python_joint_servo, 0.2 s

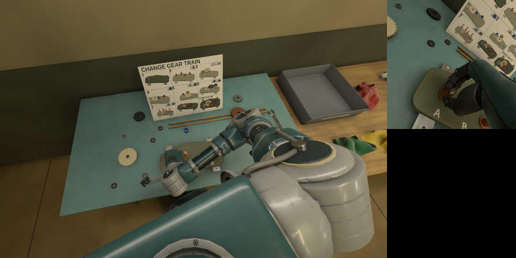R joints 36 28 -105 116 -9 -98 116, 313 -12 908, 7 0 -100, 96 -26 7, 10, tips 15 35 124, 24 61 125, 6 59 125, -10 43 56, -22 41 51. Torso joints 915. Base. Camera 109 -31 1616, 40 -19 -90, -43 -90 0
arm.servo_j([0.629, 0.490, -1.831, 2.021, -0.155, -1.713, 2.020])
arm.gripper.move(0.010)
arm.move_thumb(0.015, 0.035, 0.124)
arm.move_index(0.024, 0.061, 0.125)
arm.move_middle(0.006, 0.059, 0.125)
arm.move_ring(-0.010, 0.043, 0.056)
arm.move_little(-0.022, 0.041, 0.051)
torso.move(0.915)
base.move(0.000, 0.000, 0.000)

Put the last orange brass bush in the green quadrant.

arm.servo_j([0.628, 0.491, -1.830, 2.022, -0.155, -1.712, 2.020])
arm.gripper.move(0.006)
arm.move_thumb(0.015, 0.036, 0.123)
arm.move_index(0.024, 0.060, 0.125)
arm.move_middle(0.005, 0.059, 0.124)
arm.move_little(-0.021, 0.041, 0.051)
